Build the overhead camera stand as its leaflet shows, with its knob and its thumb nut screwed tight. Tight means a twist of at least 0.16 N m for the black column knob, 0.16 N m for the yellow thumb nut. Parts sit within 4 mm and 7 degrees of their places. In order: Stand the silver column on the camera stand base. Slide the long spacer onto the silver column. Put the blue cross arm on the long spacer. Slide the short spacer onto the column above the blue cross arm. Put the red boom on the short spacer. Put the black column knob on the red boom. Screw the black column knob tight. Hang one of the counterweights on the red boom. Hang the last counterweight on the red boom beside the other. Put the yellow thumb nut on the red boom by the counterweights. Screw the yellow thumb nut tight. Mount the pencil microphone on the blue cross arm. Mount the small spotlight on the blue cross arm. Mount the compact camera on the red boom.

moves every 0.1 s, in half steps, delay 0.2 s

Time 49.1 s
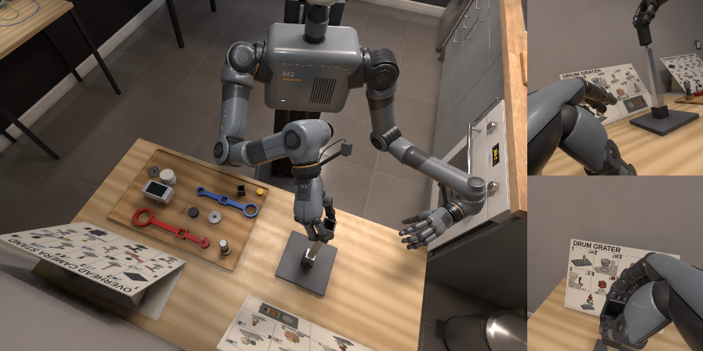C560 R538659305552582476460499408024t517525624i525565624m506565624r486543557e474685378 L617718326426567491547561564096t517513622i529394623m506393625r482393621e619714417

R499514502
R499514502
R499520502
R498528499
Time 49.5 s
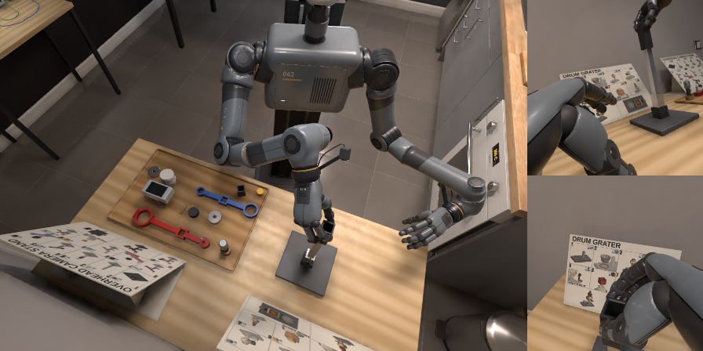C560 R538662305552582476460499408024t517525624i525565624m506565624r486543557e473687380 L617718326426567491547561564096t517513622i529394623m506393625r482393621e619714417

R498536499
R500540500
R499544502
R499544502
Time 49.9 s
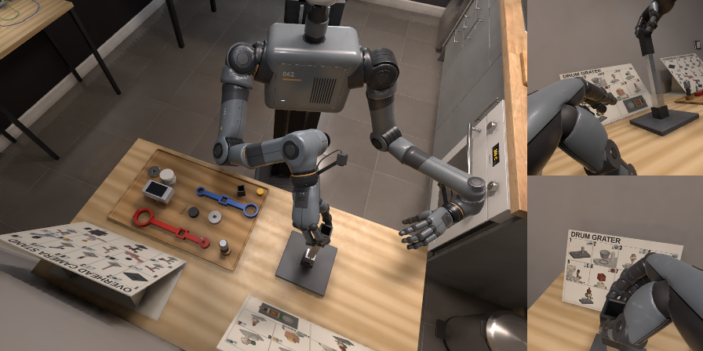C560 R538668305552582476460499408024t517525624i525565624m506565624r486543557e472692383 L617718326426567491547561564096t517513622i529394623m506393625r482393621e619714417

R500544500
R500542500
R498542499e486516517
R498542499
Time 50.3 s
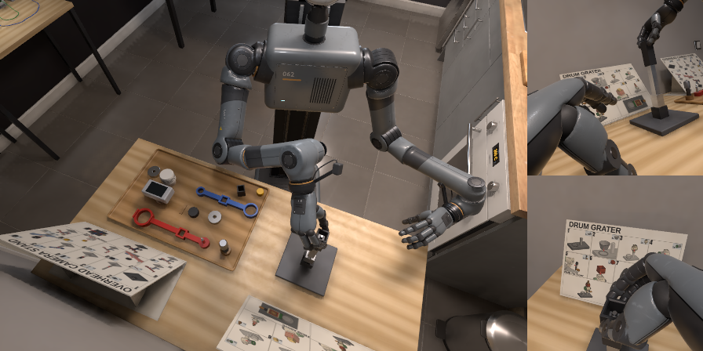C560 R538678305552582476460499408024t517525624i525565624m506565624r486543557e470696388 L617718326426567491547561564096t517513622i529394623m506393625r482393621e619714417

R497542501
R499540502
R499542502
R499544502
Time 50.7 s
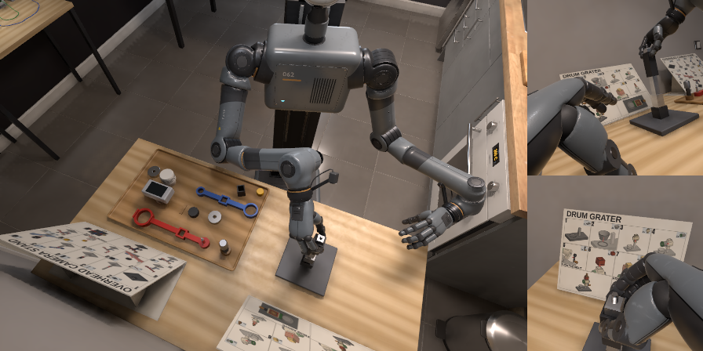C560 R538687305552582476460499408024t517525624i525565624m506565624r486543557e468700392 L617718326426567491547561564096t517513622i529394623m506393625r482393621e619714417

R499542502
R500538500
R500532500
R499526502
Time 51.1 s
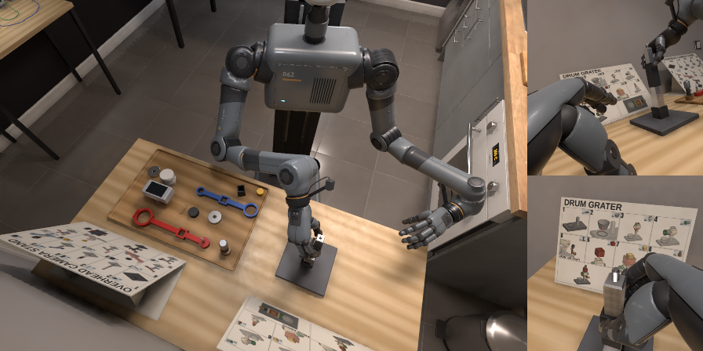C560 R538697305552582476460499408024t517525624i525565624m506565624r486543557e467703396 L617718326426567491547561564096t517513622i529394623m506393625r482393621e619714417

R500516500
R500508500
hold
hold
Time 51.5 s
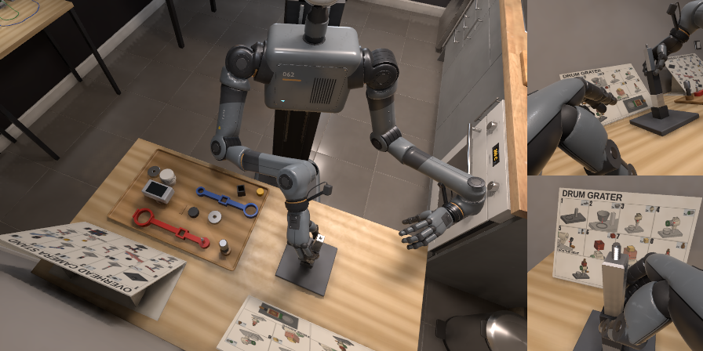C560 R538702305552582476460499408024t517525624i525565624m506565624r486543557e467704397 L617718326426567491547561564096t517513622i529394623m506393625r482393621e619714417

hold
Rt502514497i499493498m500493498
Rt499500500i500499500m500499500
Rt500499500i500501500m500501500
Rt500499500i500502500m500502500
Rt500499500i500502500m500502500
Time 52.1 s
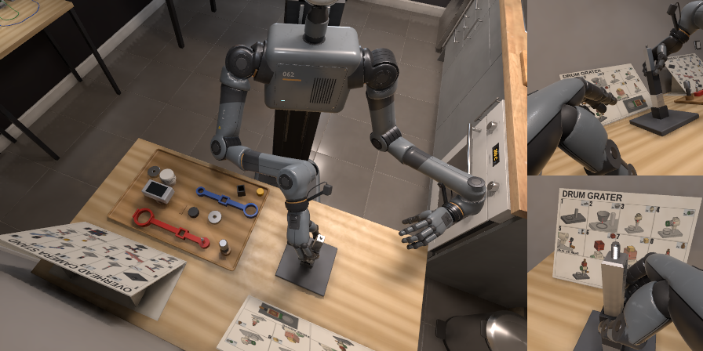C560 R538701305552582476460499408027t517523624i525566625m506566624r486543557e467704398 L617718326426567491547561564096t517513622i529394623m506393625r482393621e619714417

Rt500498500i500503500m500503500
Rt500496500i501506500m500506500r500499504
Rt500497500r500499505
Rt500499500r500499505
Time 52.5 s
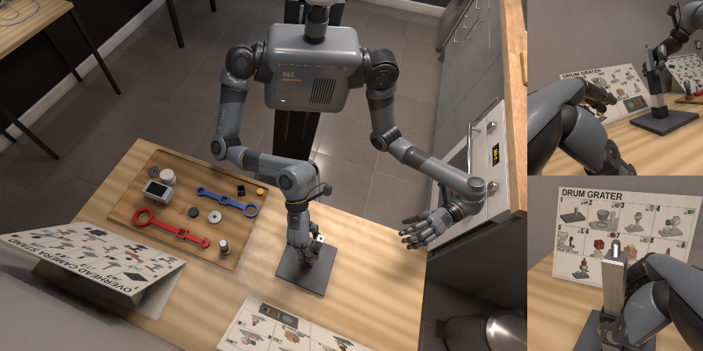C560 R538702305552582476460499408033t517520624i526570625m506570624r486543558e467704398 L617718326426567491547561564096t517513622i529394623m506393625r482393621e619714417

Rt500501500r500499505
R499496502t500497500i500505500m500505500r500499504
R496490502t500493500i501508500m500508500r500499504
R490480506e489494496
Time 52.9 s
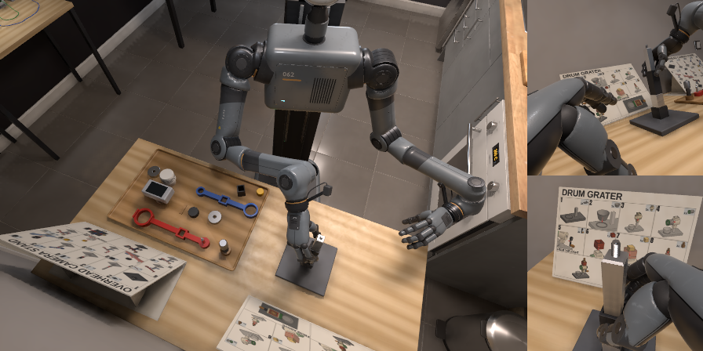C560 R538702305552582476460499408038t517519624i526574625m506574625r487541564e467704398 L617718326426567491547561564096t517513622i529394623m506393625r482393621e619714417

R481470510
R477464512i500501500
R476462514
R480468511
